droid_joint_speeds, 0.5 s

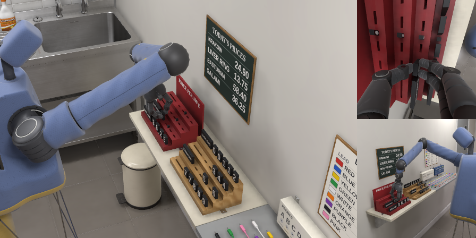R joints 114 8 -113 108 -68 1 12, 727 104 96, 28 -2 -96, -96 6 -28, 8, tips 0 -16 177, 15 15 177, -15 14 177. Torso joints 646. Base. Camera -111 -1680 1449, 38 72 -58, 89 -46 1

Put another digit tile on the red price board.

[0.02, -0.05, -0.05, 0.12, -0.01, -0.26, 0.16, 1.00, 0.000, 0.000, 0.000, 0.000, 0.004, 0.001, 0.000, 0.004, 0.001, -0.002, 0.000, 0.000, 0.000]
